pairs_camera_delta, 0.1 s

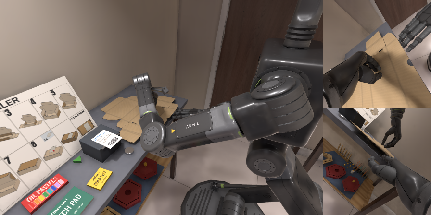R 141 105 954, -42 70 57, -88 -47 -6, 53, tips 68 79 83, 26 141 100, 5 153 103, -18 144 98, -40 121 87. L -53 14 927, -8 86 50, -31 46 -84, 6, tips 15 -36 124, 21 -57 125, 4 -57 125, -12 -58 122, -28 -60 110. Base. Camera 1364, 1 -84 -55

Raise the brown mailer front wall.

R: position x=+0 y=+0 z=+0 grip=+1 thumb thumb_x=-1 thumb_y=+0 thumb_z=+0 index index_x=+0 index_y=+0 index_z=-1 middle middle_x=+0 middle_y=+1 middle_z=-1 ring ring_x=+0 ring_y=+0 ring_z=+0 little little_x=+0 little_y=+1 little_z=-1 | L: position x=+0 y=+0 z=+1 rotation rx=+0.0 ry=+0.3 rz=+0.1 grip=-1 thumb thumb_x=+0 thumb_y=+0 thumb_z=+0 index index_x=+0 index_y=+0 index_z=+0 middle middle_x=+0 middle_y=+0 middle_z=-1 ring ring_x=+0 ring_y=-1 ring_z=+0 little little_x=+0 little_y=-1 little_z=+0 | base forward=+0 left=+0 turn_left=+0.0
